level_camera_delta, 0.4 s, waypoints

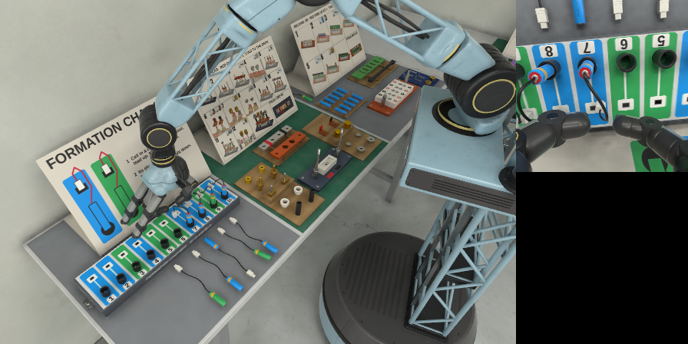R -233 837 706, -2 100 -2, -75 -3 -66, 22, tips 0 -24 157, 30 124 157, 0 21 160, -30 125 157. Base. Camera 915, 0 70 71, 100 -1 0

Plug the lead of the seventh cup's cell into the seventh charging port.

R500505499500501500495t500503500m500497500r500500500
